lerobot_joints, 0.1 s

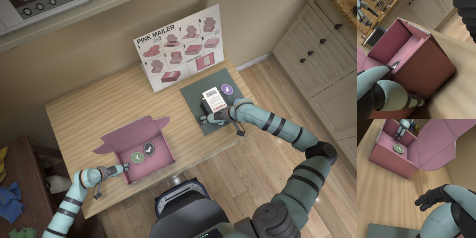R joints 24 74 -31 110 110 -62 -14, 413 -292 996, 0 1 -100, 53 85 1, 74, tips 12 -4 104, 18 83 105, 3 83 105. L joints 43 54 -61 92 -96 58 103, 417 169 887, 0 -3 -100, -2 100 -3, 5, tips 12 -46 103, 17 -63 105, 4 -64 104. Torso joints 351. Base. Camera 262 -54 1940, 24 -12 -96, -45 -89 0
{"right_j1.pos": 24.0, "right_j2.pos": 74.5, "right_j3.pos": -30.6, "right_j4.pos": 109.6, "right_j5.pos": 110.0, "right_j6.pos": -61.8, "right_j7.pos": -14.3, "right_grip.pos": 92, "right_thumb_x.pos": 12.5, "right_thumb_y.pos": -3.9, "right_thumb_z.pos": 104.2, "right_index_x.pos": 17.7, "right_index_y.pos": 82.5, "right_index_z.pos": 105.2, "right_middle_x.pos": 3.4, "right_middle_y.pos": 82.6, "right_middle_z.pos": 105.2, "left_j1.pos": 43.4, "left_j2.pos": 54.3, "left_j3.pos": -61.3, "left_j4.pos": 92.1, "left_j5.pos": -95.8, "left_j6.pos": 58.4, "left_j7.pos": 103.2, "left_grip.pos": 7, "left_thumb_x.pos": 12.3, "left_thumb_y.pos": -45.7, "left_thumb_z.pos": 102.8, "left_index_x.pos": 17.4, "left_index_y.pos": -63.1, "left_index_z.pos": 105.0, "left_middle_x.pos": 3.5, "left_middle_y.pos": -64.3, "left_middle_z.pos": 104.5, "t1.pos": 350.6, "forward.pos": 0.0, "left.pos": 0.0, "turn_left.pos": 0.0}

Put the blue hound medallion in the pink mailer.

{"right_j1.pos": 21.7, "right_j2.pos": 76.8, "right_j3.pos": -27.7, "right_j4.pos": 103.6, "right_j5.pos": 118.1, "right_j6.pos": -64.3, "right_j7.pos": -24.0, "right_grip.pos": 92, "right_thumb_x.pos": 12.3, "right_thumb_y.pos": -3.8, "right_thumb_z.pos": 104.2, "right_index_x.pos": 17.6, "right_index_y.pos": 82.6, "right_index_z.pos": 105.3, "right_middle_x.pos": 3.4, "right_middle_y.pos": 82.4, "right_middle_z.pos": 105.2, "left_j1.pos": 43.2, "left_j2.pos": 53.9, "left_j3.pos": -61.4, "left_j4.pos": 91.6, "left_j5.pos": -95.6, "left_j6.pos": 58.3, "left_j7.pos": 102.6, "left_grip.pos": 0, "left_thumb_x.pos": 14.2, "left_thumb_y.pos": -58.5, "left_thumb_z.pos": 96.8, "left_index_x.pos": 17.7, "left_index_y.pos": -58.6, "left_index_z.pos": 104.3, "left_middle_x.pos": 3.6, "left_middle_y.pos": -63.0, "left_middle_z.pos": 104.3, "t1.pos": 350.3, "forward.pos": 0.0, "left.pos": 0.0, "turn_left.pos": 0.0}
